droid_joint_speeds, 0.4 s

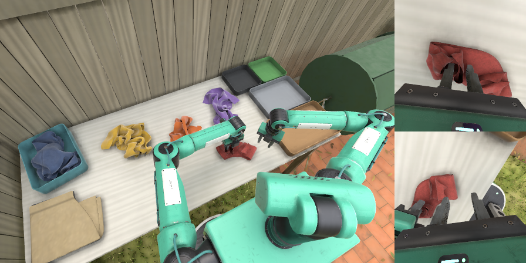R joints 77 76 -88 134 -100 85 -64, 396 -331 139, 0 0 -100, -84 -54 0, 44. L joints 76 -10 -99 75 -102 80 -95, 494 -201 36, 0 0 -100, -3 -100 0, 24. Torso joints 652. Base. Camera 87 221 1067, 47 -25 -85, -44 -90 2

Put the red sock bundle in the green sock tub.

[0.00, 0.00, 0.00, 0.00, 0.00, 0.00, 0.00, 0.60, 0.16, 0.13, 0.11, 0.26, 0.11, 0.13, 0.08, 0.78, 0.000, 0.000, 0.000, 0.000]
